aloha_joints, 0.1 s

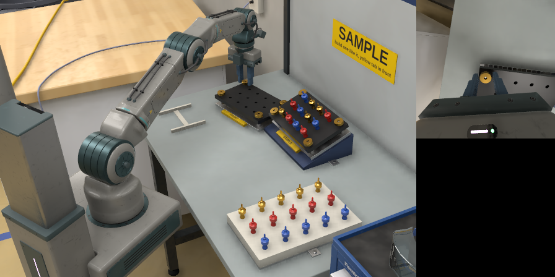R joints -3 63 6 39 -5 78 11, 762 60 862, -1 0 -100, -7 -100 0, 32. Torso joints 434. Base. Camera -668 -939 1782, 64 53 -55, 60 -80 -7
[-0.053, 1.103, 0.098, 0.684, -0.090, 1.363, 0.191, 0.29, 0.434, 0.000, 0.000, 0.000]

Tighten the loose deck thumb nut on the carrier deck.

[-0.026, 1.110, 0.182, 0.676, -0.162, 1.373, -0.317, 0.29, 0.434, 0.000, 0.000, 0.000]
